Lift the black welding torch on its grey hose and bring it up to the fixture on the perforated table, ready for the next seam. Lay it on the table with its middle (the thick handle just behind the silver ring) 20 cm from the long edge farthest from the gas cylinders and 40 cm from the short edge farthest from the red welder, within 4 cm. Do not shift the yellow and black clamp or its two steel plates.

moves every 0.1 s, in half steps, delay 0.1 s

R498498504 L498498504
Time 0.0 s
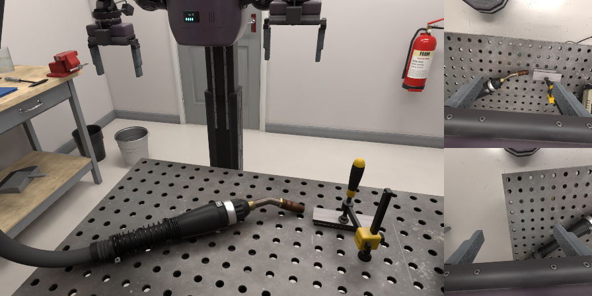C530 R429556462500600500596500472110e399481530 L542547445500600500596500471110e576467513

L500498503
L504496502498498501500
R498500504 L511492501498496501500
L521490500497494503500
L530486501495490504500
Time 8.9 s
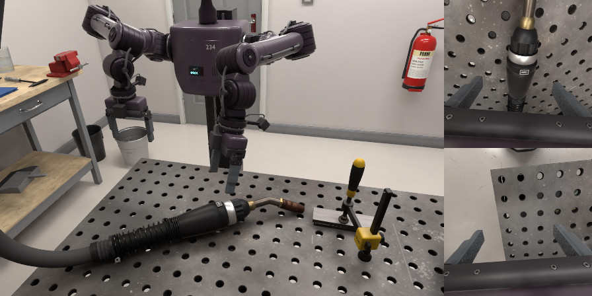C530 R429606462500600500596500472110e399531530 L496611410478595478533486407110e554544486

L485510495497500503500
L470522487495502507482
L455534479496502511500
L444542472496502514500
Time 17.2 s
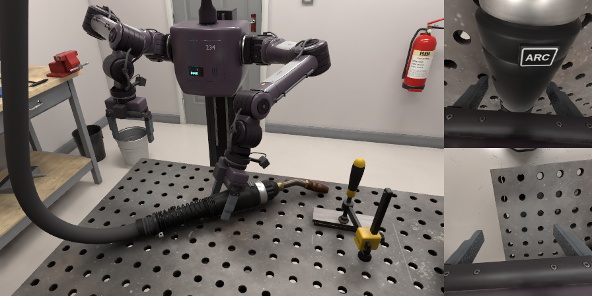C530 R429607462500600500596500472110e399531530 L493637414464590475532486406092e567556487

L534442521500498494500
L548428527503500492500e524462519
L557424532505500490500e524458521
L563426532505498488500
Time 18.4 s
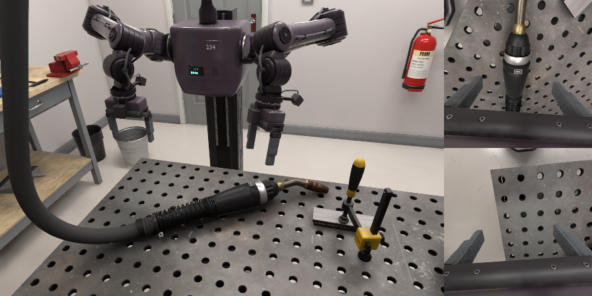C530 R429606462500600500596500472110e399531530 L521605428483596480532486406110e580538500

hold
L498496504
L497496503
L496498501
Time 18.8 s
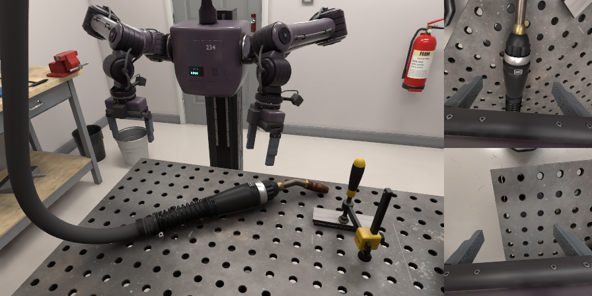C530 R429606462500600500596500472110e399531530 L521605428483596480532486406110e580538500

hold
hold
hold
hold
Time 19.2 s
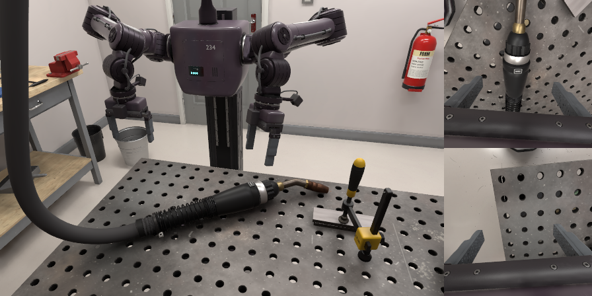C530 R429606462500600500596500472110e399531530 L521605428483596480532486406110e580538499

hold
hold
hold
hold
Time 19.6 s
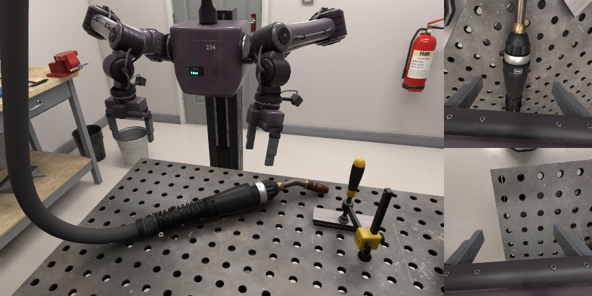C530 R429606462500600500596500472110e399531530 L521605428483596480532486406110e580538500

hold
hold
hold
hold
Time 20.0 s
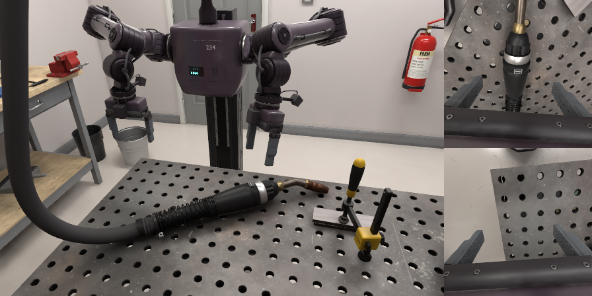C530 R429606462500600500596500472110e399531530 L521605428483596480532486406110e580538500

done
